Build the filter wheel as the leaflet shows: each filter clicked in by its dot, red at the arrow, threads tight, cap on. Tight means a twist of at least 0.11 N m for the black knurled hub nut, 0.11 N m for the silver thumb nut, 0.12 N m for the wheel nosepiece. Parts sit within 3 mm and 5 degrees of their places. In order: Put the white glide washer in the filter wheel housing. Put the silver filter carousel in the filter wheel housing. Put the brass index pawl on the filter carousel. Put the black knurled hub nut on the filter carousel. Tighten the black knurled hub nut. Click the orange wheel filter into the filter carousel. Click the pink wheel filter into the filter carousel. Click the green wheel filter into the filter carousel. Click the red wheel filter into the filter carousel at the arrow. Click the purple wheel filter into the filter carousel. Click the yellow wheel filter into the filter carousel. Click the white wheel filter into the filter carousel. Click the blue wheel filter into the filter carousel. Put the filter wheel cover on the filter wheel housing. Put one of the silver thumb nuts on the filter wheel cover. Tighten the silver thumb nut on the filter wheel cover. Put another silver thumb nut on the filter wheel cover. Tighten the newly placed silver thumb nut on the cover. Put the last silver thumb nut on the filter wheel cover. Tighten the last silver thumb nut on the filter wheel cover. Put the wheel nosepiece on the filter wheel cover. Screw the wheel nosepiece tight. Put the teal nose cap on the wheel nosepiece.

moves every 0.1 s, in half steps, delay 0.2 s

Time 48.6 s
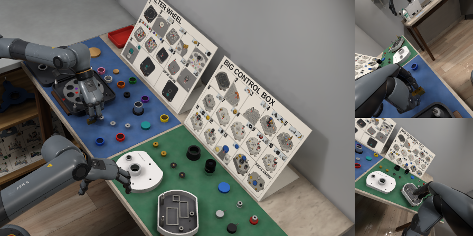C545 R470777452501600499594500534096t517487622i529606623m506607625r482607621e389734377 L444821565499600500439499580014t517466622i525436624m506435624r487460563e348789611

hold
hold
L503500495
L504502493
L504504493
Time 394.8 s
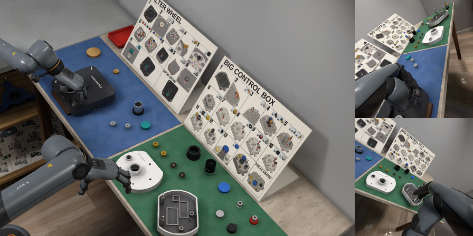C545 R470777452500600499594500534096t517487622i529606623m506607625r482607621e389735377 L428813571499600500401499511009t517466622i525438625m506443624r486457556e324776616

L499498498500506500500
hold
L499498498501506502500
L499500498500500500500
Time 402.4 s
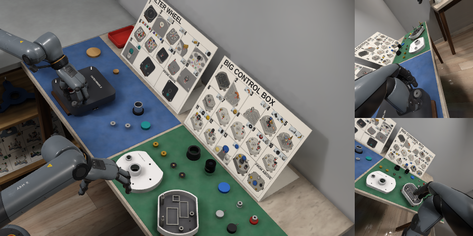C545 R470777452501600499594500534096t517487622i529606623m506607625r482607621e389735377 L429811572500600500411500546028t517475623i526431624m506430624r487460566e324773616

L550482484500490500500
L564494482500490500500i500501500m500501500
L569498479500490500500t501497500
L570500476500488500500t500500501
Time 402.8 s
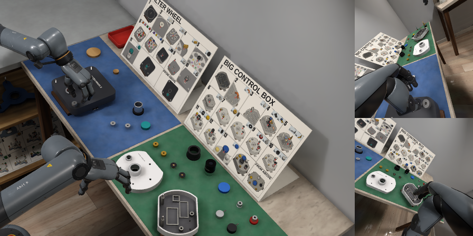C545 R470777452501600499594500534096t517487622i529606623m506607625r482607621e389735377 L435805569500600500409500542028t517475623i526431624m506430624r487460566e333775616

L570500474500488500500t500496500i500501500m500502500
L568500475501488498500t500501500i500500501m500500501
L564506478501488498500
L557512482499490498500m500499500
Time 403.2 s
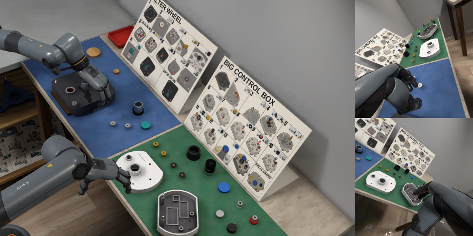C545 R470777452501600499594500534096t517487622i529606623m506607625r482607621e389735377 L450805564499600500406499534026t517474624i525432624m506432624r487460566e351781613

L542526488499492498500
L527540492
L512546497
L501544502
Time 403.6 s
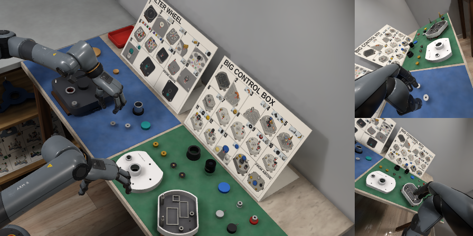C545 R470777451501600499594500534096t517487622i529606623m506607625r482607621e389735377 L463808560500600500404500527027t517475623i525431625m506431625r487460566e362783608

L499542502500498500500
L501538502
L500532500
L499528498
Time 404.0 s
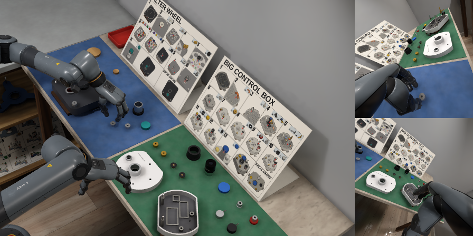C545 R470777452501600499594500534096t517487622i529606623m506607625r482607621e389735377 L464817560500600500404500526027t517475623i525431625m506431625r487460566e362788607

L498520501
L498514501
L500512500
L502508499
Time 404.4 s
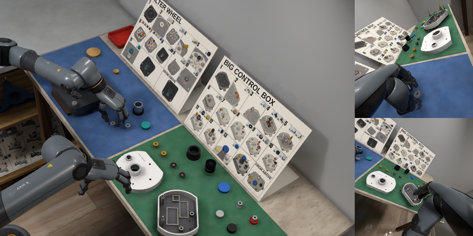C545 R470777452500600499594500534096t517487622i529606623m506607625r482607621e389735377 L464823560500600500403500526027t517475623i525431625m506431625r487460566e361790606

L500504500
hold
hold
hold
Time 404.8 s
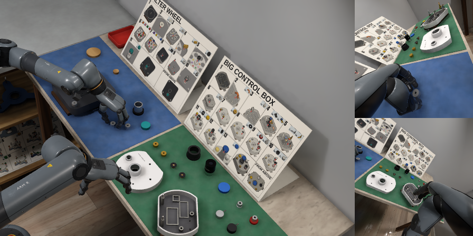C545 R470777452500600499594500534096t517487622i529606623m506607625r482607621e389735377 L464825560500600500403500526027t517475623i525431625m506431625r487460566e361791606

L499500498t500498500i500503499m500501500
L498500499t500495499i500505499m500503499r500500498
L498500499t500496500i499506500m500505500r500500501
L499500498501500502500t500497500r500500501
L499500498t500498500m500504500
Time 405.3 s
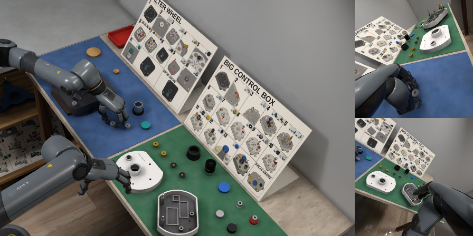C545 R470777451500600499594500534096t517487622i529606623m506607625r482607621e389735377 L464825560500600500403500526021t517472623i525435624m506433624r487460565e360791606

L500500500t500501500m500501500
Lt500496499i500503499m500502499r500500498
Lr500500497
Lt500497500m500501500r500500497
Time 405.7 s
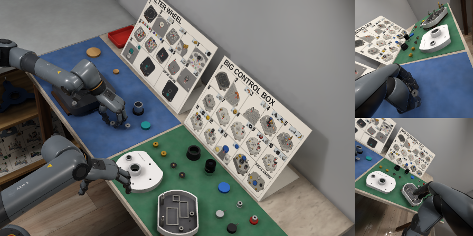C545 R470777451500600499594500534096t517487622i529606623m506607625r482607621e389735377 L464825560499600500403499526017t517471623i525438625m506437624r487460567e361791606

Lr500500497
hold
Li500503500m500501500r500499498
Lt501497499
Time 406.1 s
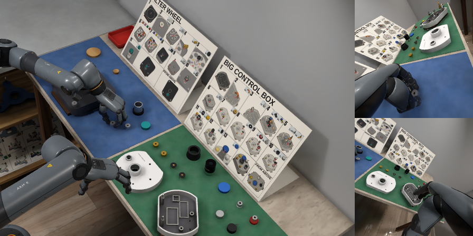C545 R470777452500600499594500534096t517487622i529606623m506607625r482607621e389735377 L464825560499600500403499526015t517469623i525439624m506438624r487460563e361791606

Lt501496499i500504499m500502499
Lr500500499
Lt501496499
Lt501495499
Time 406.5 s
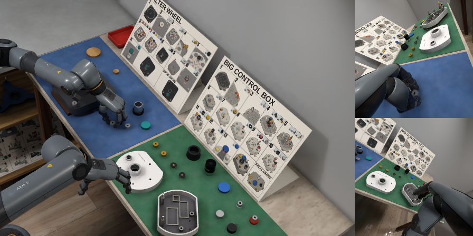C545 R470777452500600499594500534096t517487622i529606623m506607625r482607621e389735377 L464825560499600500403499526014t517469623i525440625m506439624r487459561e361791606

hold
L500494500r500500499
L502486499
L502476501
L500468500r500499499
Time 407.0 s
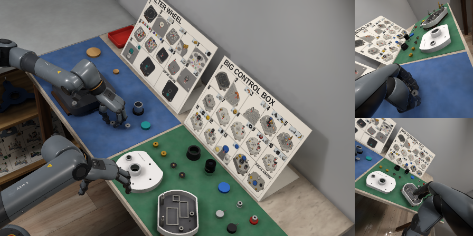C545 R470777452500600499594500534096t517487622i529606623m506607625r482607621e389735377 L464825560499600500403499526013t517469623i525440625m506439624r487459560e361791606

L498456499t501494499i500504499
L496448499m500502500
L486446508500502500500
L476446519
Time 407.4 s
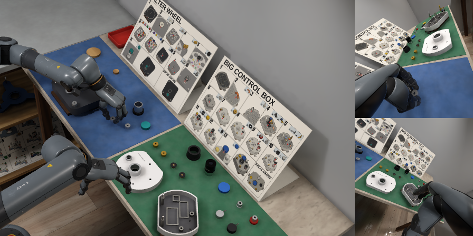C545 R470777452500600499594500534096t517487622i529606623m506607625r482607621e389735377 L464818560499600500403499526013t517469623i525440625m506439624r487458559e362788606

L459462530500504500500t500496499i500503499m500501500e459470526
L443480541500506500500t500497499r500501501
L438494546501508502500t500498499r500501502
L439500548501508502500i500502500r500501503
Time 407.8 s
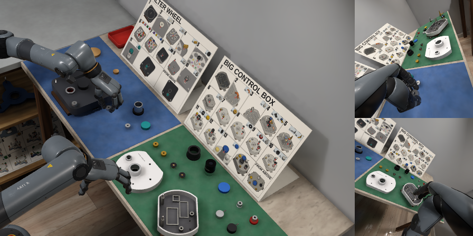C545 R470777451500600499594500534096t517487622i529606623m506607625r482607621e389735377 L459808564499600501404499528013t517469623i525440625m506439624r487458559e358783610

L440502546500506500500t501498500m500500499
L442502545500506500500t501496499i500503499m500501499
L440500546501506502500
L438500544501506502500m500501500
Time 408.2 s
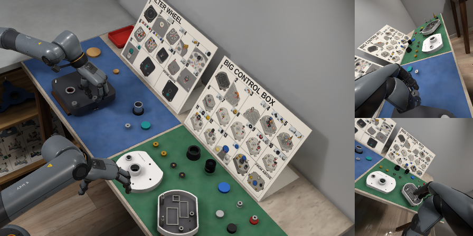C545 R470777452500600499594500534096t517487622i529606623m506607625r482607621e389735377 L445807574500600501405500533014t517470623i525440625m506439624r487459562e341778615

L438500544499506502500t501494499i500503499m500502500r500500499
L440502544499506502500t501493499i500504499r500499498
L442500543500506500500
L443500543500506500500t501495499r500499498
